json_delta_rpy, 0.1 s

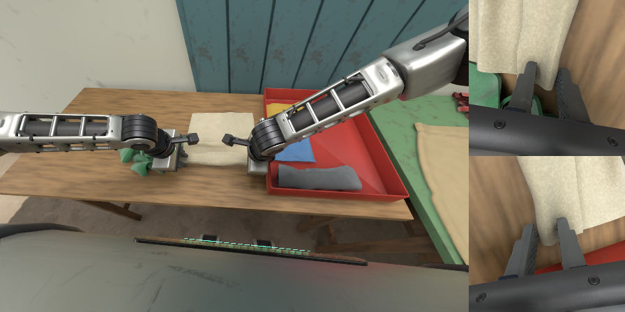R 367 -25 819, 25 11 -96, 97 2 26, 24. L 358 199 818, 26 -9 -96, -97 -4 -26, 24. Base. Head 5 58. Camera 109 6 1269, 53 5 -85, 9 -100 0

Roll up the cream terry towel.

{"right": {"position": {"x": -0.9, "y": 0.8, "z": 0.2}, "grip": 0.12}, "left": {"position": {"x": -1.9, "y": 0.0, "z": 0.4}, "grip": 0.12}}
